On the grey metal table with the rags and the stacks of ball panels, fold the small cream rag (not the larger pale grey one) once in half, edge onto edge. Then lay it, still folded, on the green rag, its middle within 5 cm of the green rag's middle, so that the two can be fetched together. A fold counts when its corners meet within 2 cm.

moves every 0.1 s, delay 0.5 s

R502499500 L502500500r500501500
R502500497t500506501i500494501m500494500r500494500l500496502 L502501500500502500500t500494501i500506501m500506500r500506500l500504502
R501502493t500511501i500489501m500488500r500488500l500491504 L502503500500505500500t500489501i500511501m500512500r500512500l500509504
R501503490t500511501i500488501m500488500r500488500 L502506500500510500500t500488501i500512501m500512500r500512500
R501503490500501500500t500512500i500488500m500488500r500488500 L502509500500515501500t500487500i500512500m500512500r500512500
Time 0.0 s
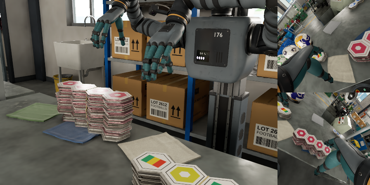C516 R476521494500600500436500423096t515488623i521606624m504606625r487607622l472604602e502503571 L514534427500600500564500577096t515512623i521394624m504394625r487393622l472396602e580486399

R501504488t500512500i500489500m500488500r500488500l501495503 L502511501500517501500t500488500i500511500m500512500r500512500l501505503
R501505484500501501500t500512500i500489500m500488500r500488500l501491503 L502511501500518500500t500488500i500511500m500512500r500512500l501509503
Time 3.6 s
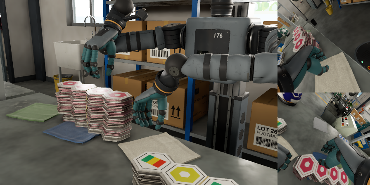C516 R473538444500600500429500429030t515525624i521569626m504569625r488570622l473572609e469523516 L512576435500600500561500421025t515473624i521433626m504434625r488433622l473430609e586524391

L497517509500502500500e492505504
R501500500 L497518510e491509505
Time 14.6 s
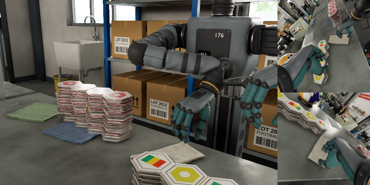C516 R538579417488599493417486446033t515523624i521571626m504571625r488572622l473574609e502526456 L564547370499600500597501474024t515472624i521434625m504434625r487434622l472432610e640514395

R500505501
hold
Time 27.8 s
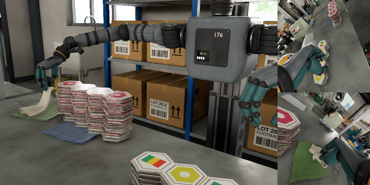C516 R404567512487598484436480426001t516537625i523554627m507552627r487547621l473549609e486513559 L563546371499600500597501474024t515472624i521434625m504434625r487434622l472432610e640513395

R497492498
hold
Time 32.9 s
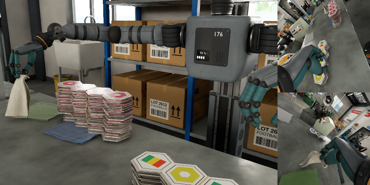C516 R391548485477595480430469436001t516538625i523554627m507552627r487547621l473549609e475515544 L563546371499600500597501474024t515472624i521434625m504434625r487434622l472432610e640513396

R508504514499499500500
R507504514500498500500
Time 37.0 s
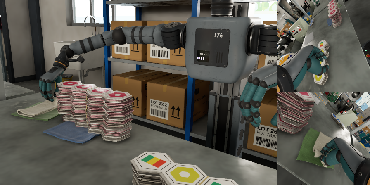C516 R407581522496600494449493414010t515535624i521560626m505560625r487560622l470565611e481516553 L563546371499600500597501474024t515472624i521434625m504434625r487434622l472432610e640513395

R514477512500503500500
R518471514500504500500e522492521
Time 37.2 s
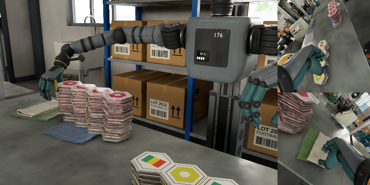C516 R408580523496600494449493414039t515520624i521574625m504573625r487569622l472575610e482516554 L563546371499600500597501474024t515472624i521434625m504434625r487434622l472432610e640513395

R522468516499505500500e526491522
R524469517499505500500
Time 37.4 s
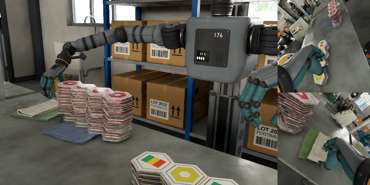C516 R409578525496600494448493415044t515517624i521576625m504576625r488573621l472577609e483514557 L563546371499600500597501474024t515472624i521434625m504434625r487434622l472432610e640513395

R521475515500504500500
R515482510
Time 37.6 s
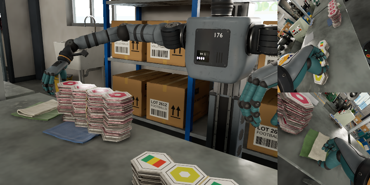C516 R411574527496600495446493416041t515519624i521575625m504575625r488574621l472577609e486512560 L563546371499600500597501474024t515472624i521434625m504434625r487434622l472432610e640513395

R508491505500501499500
hold
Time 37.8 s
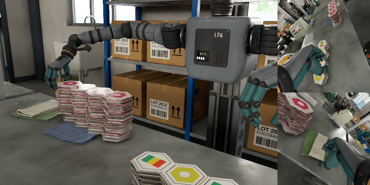C516 R415568530496600495444493417041t515519624i521575625m504575625r488575621l472577609e491510565 L563546371500600500597500474024t515472624i521434625m504434625r487434622l472432610e640513395

hold
hold
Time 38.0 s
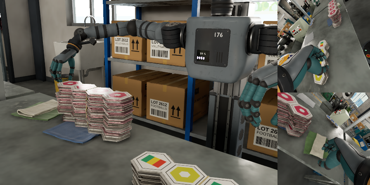C516 R420561534495600494441493420040t515519624i521575625m504575625r488575621l472577609e498507569 L563546371499600500597501474024t515472624i521434625m504434625r487434622l472432610e640513395

R502499500
hold
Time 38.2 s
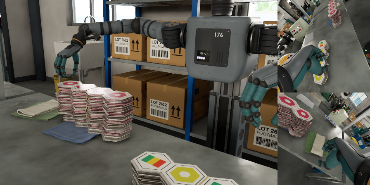C516 R423557536495600494439493421040t515519624i521575625m504575625r488575621l472577609e502505572 L563546371499600500597501474024t515472624i521434625m504434625r487434622l472432610e640513395

hold
hold
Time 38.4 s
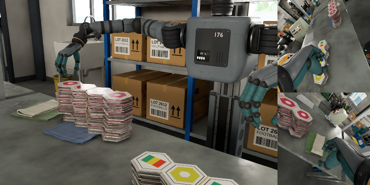C516 R424556537496600495439493421040t515519624i521575625m504575625r488575621l472577609e502505572 L563546371499600500597501474024t515472624i521434625m504434625r487434622l472432610e640513395

hold
hold
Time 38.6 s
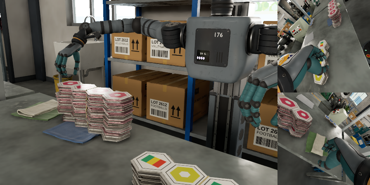C516 R423556537496600495439493421040t515519624i521575625m504575625r488575621l472577609e502505572 L563546371500600500597500474024t515472624i521434625m504434625r487434622l472432610e640513395

hold
hold
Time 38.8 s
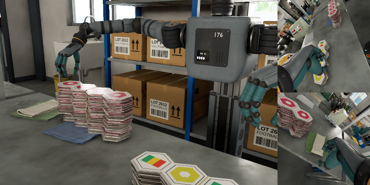C516 R424556537496600494439493421040t515519624i521575625m504575625r488575621l472577609e502505572 L563546371499600500597501474024t515472624i521434625m504434625r487434622l472432610e640513395

hold
hold
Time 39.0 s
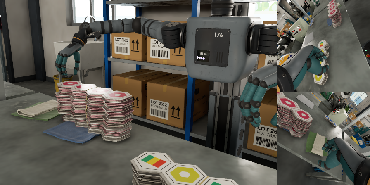C516 R424556537496600494439493421040t515519624i521575625m504575625r488575621l472577609e502505572 L563546371499600500597501474024t515472624i521434625m504434625r487434622l472432610e640513395

hold
hold
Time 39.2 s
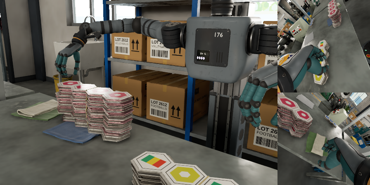C516 R424556537496600494439493421040t515519624i521575625m504575625r488575621l472577609e502505572 L563546371499600500597501474024t515472624i521434625m504434625r487434622l472432610e640513395

done
